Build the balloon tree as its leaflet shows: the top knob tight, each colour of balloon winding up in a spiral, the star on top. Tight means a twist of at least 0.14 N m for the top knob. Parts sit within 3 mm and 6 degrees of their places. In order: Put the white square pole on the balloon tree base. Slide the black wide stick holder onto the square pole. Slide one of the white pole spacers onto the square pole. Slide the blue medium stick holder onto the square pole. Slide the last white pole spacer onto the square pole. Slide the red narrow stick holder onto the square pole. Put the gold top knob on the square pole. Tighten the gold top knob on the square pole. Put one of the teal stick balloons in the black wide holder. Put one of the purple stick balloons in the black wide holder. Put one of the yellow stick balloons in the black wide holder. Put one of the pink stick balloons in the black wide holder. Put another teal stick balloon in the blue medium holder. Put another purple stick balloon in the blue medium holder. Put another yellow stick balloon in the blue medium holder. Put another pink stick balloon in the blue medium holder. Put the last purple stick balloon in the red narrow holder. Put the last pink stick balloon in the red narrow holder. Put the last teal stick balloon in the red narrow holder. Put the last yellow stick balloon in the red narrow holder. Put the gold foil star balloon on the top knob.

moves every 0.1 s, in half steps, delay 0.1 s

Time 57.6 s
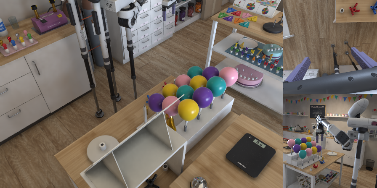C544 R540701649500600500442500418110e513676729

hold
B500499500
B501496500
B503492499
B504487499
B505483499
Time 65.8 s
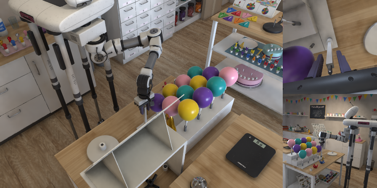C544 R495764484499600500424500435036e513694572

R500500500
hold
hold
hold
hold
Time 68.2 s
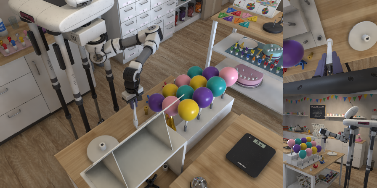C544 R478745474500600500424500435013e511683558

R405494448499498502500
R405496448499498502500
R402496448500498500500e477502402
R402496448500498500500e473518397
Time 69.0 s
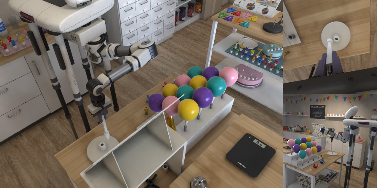C544 R438744453500600501426500433013e500682517

R478536490
R494528498
R498510499
R500500500
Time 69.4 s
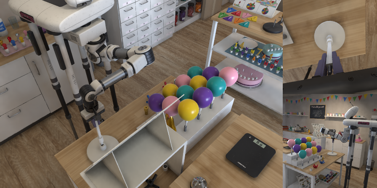C544 R431749450499600500427499432013e497684511

hold
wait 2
R500510500
R498522499501498498500
R498530499
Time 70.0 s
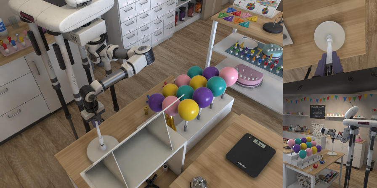C544 R431750450499600500427499432013e497684511

R498528499
R500528500
R502526501
R500522500
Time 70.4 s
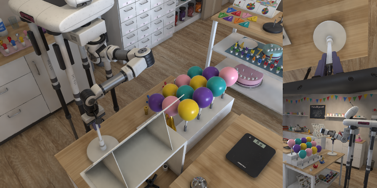C544 R430756449500600501427500431013e497687509

R500518500
hold
hold
R500504500
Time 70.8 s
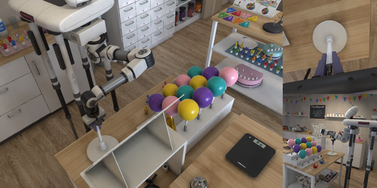C544 R431759450500600500427500431013e497688509

R500498500
R498496499
hold
hold
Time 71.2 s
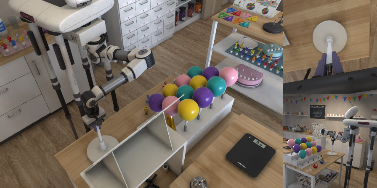C544 R431759450500600500427500431013e497688509

R500498500500500500523
R500500500
hold
R500496500
R500470500
R501442498
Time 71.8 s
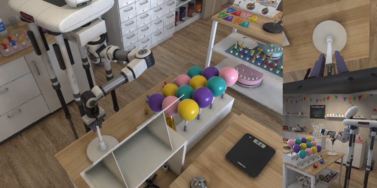C544 R431758450500600500427500431034e497688509

R505426496
R514430493498500499500
R544458477493502493500
R576492459486504488500
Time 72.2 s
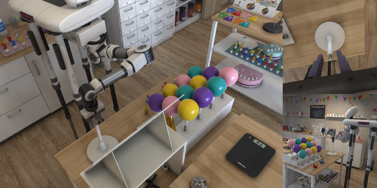C544 R432745449500600500427500431036e497682511

R594518450483504486500
R595530448481502485500
R586544447481500482500
R577558446479498481500
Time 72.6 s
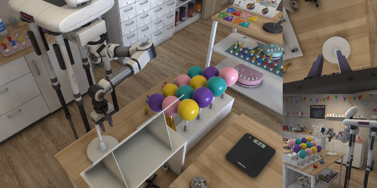C544 R449746439509599489426499433036e500682517

R570570446479496481500
R563578446478494478500
R557584447478494478500
R552586448477492477500
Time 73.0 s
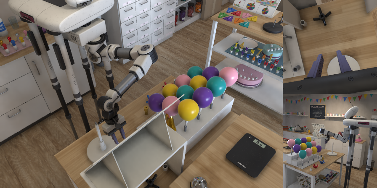C544 R465760428523594476428500431036e501687516

R548588450477492477500
R544588450478492475500
R542590451476490474500
R541590453475490476500
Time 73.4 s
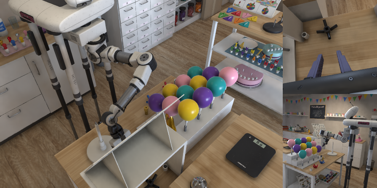C544 R476778418540584464432501427036e499696509

R540584455479492481500
R536572457486494486500
R521544473
R507518490
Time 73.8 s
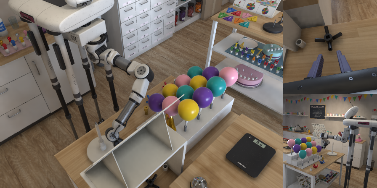C544 R484795408554572456437500423036e495709501

R498502499498500499500
hold
hold
R514518490
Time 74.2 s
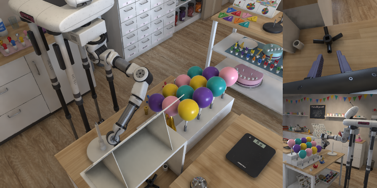C544 R485797407555571455437500422036e494711500

R528534480
R532540478
R526534479499502502500
R518526483
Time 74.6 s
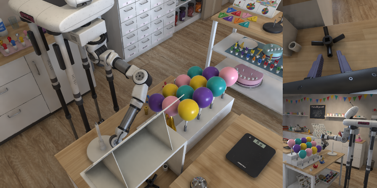C544 R490803404555571456437500422036e493715499

R515516488
R507510493
hold
R500500500
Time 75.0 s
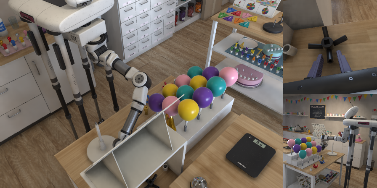C544 R493807401554571455437500423036e492718498

R499498502500500500464
hold
R500500500
hold
hold
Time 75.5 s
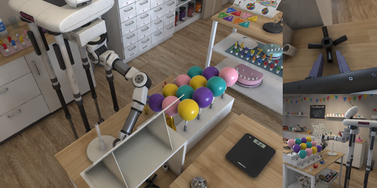C544 R493807401554571455436500423025e492718498

hold
R500496500
R500476500
R500452500
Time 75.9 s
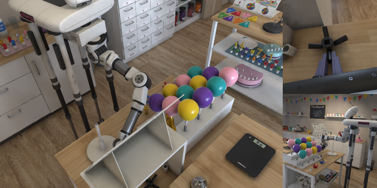C544 R493807401554571455436500423011e492718498

R500440500
R500444500
R499466497
hold
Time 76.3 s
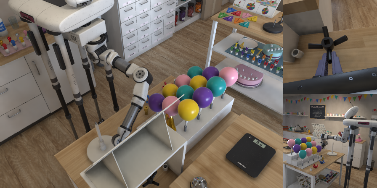C544 R493796401554571455436499423011e494711500

hold
R502500501
R499494502
R489464509502502501500
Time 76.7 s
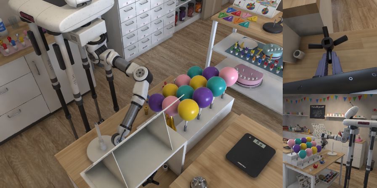C544 R493794401554571455436500423011e494710500

R477434520e514456519
R463418540504504501500e520446531
R453420552506506502500e520440535
R448422559505508503500e515436534
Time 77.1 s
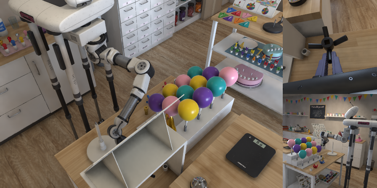C544 R487781407553572455434501424011e496702504

R447426561505508503500
R446428562505506503500
R443430560506506502500
R436432558506506502500
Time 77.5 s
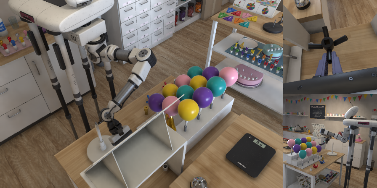C544 R476765420548575455430501428011e499689511

R432436558503504502500e505480521
R428440557502504501500e505494513
R423442554502504501500e497490501
R418444553500504500500e493502488
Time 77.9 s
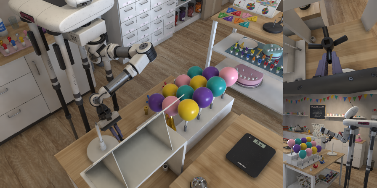C544 R461752432546576454428502431011e500683516

R414446553e488502478
R415450554498502499500e477486473
R418450553497500498500e467474466
R417454555495500497500e459470460
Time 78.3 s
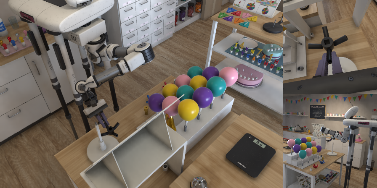C544 R444741443545575452426502432011e497681512

R417456555493498496500
R428468550493498496500
R440484542495498497500
R463512526
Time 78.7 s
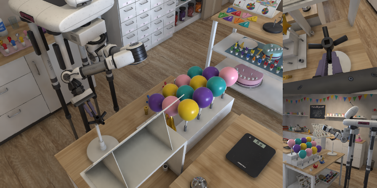C544 R428733454548571449427501432011e488674504

R483534510
R496530502499500502500
hold
hold
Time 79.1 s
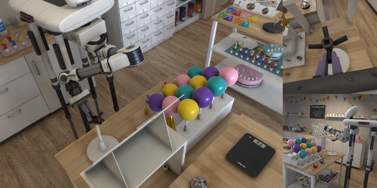C544 R425738456548571449427500432011e483674499

hold
R500510500501504498500
R500522500501508498500
R500528500499508497500
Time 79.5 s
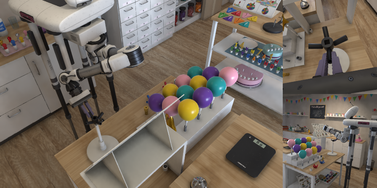C544 R425739456548571448426501433011e483675499

R500532500
R497534501
R499540502e498528484
R502554501
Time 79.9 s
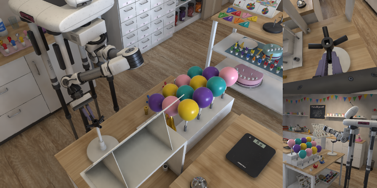C544 R425746456547570447424501435011e483677497

R501568498
R500576500
R502578501
R502578501
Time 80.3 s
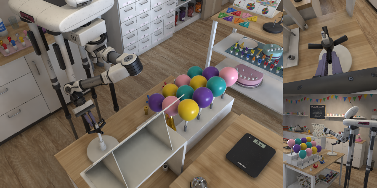C544 R425760456547570446424501435011e481685492

R502576501
R500574500502500501500
R500566500e493548486
R500552500
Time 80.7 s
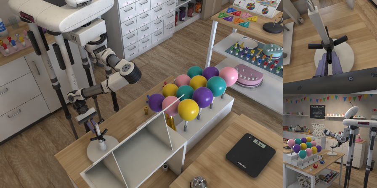C544 R425775456547570447424501435011e479694487

R500536500
R500518500
hold
hold
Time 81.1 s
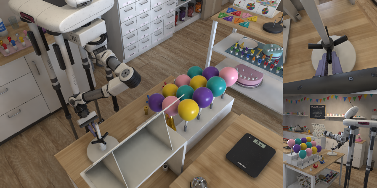C544 R425781456547570447424501435011e478699486

R500502500500500500525
hold
hold
hold
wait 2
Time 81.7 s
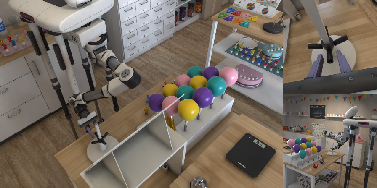C544 R425782456547570447424501435036e478700486

R493488510e489482495
R479468524e473454487
R480454523502500501514e479450495
R497452505505498503500
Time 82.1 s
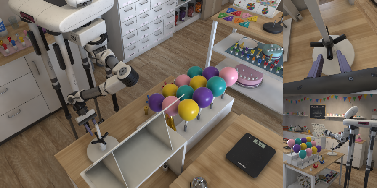C544 R422777459546571446424501435036e475695484

R526462501512496508500
R554476517522492515500
R573484535528490519500
R579486541529488522500
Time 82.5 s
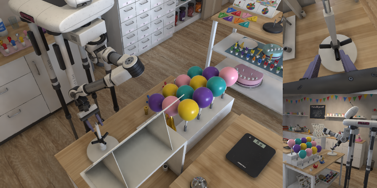C544 R429771462543579457427503432050e483687493

R579486541529488522500
R577486543530488523500e575492625
R577484543532488521500e564500623
R577484543532488521500e549500617
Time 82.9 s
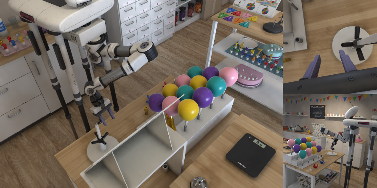C544 R446767471532592479432506427050e501683518

R577484543529488522500
R577482543529486522500
R575482546530486520500
R573484549527484518500
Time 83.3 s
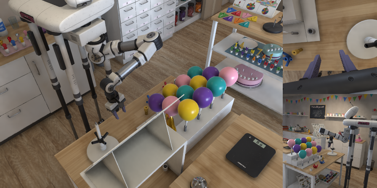C544 R462764480517599501438512423050e509683542

R571488555522482517500
R567492562519478515500
R564494570515476510500
R562496576512472508500
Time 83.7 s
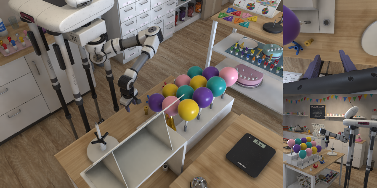C544 R476761492503598518447517417050e511684560

R559500584508468506500
R555504590506466502500
R552506595503464499500
R551508597501462498500
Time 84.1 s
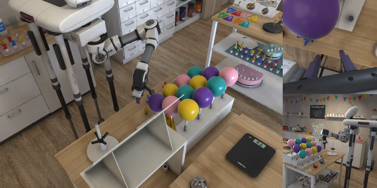C544 R488761510495597522467520408050e508684581

R549508598501462498500
R552508598501462498500
R552508598501460498500
R551508597501460498500
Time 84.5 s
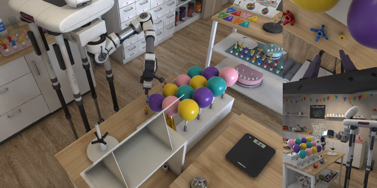C544 R499763531490597520494520402050e498684604

R549510596500462500500
R549514591499462502500
R548516586497462501500
R547518577494464501500
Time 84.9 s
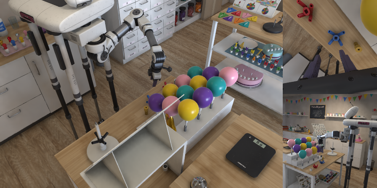C544 R509766551484597516522519404050e485685620

R544520571493466503500
R541522564489466505500
R540522558487466505500
R537526552484466506500
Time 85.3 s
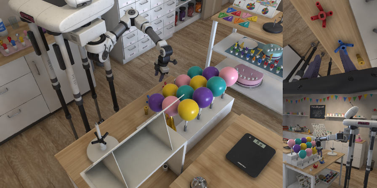C544 R518770566479598504545514412050e476689630

R537528545482466505500
R536530539482466505500
R536530539481468507500
R536530539481468507500
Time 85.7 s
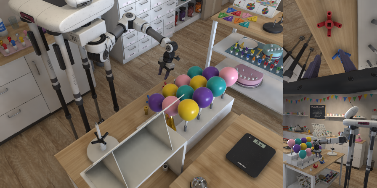C544 R525776575475596486565506424050e470698635

R538530540481468507500
R539530538481468507500
R539530538481468507500
R540528541481466507500
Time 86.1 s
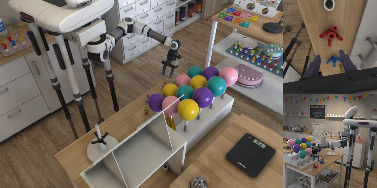C544 R533782583476591467581500441050e467708638

R540528541479466505500
R540528541479466505500
R540528541481468507500
R540528541481468507500
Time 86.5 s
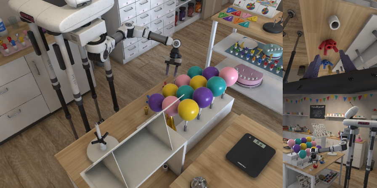C544 R542788592482584449593497463050e466718638

R541528540481468507500
R542528541481466507500
R536532539482470505500
R524536536485474504500
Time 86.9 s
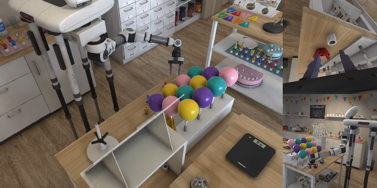C544 R550794601492575434599499486050e467727636

R512532525491482503500
hold
R501504503500498500500
hold
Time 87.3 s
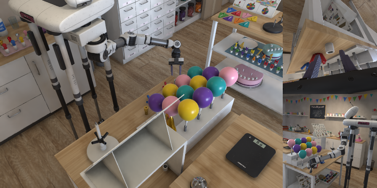C544 R553799605497571429600500496050e468733634

hold
R500516483
R497532464
R496540459
R498534467500498500500
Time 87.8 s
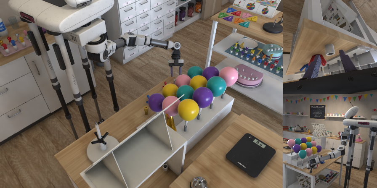C544 R552802601497571429600500496050e468734633

R501526474
R499520480
hold
R499504497
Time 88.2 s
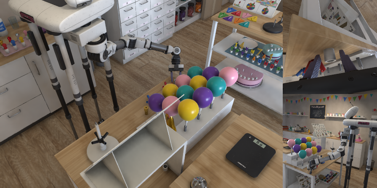C544 R552808595498571429600500497050e468738632

hold
R500500500500500500460
R500500500500500500460
R500498500500500500460
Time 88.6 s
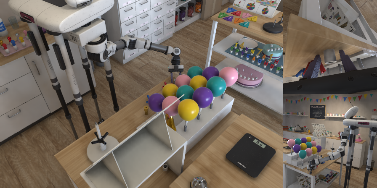C544 R552809595498571429600500497048e468738632

R500500500500500500460
hold
R500500500
R500488500
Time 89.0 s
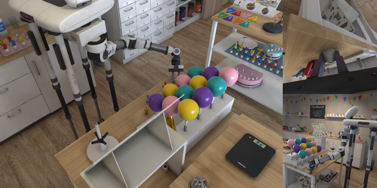C544 R552809595498571429600500497028e468738632

R500468500
R499450502
R499444502e493466514
R500458500e496474509
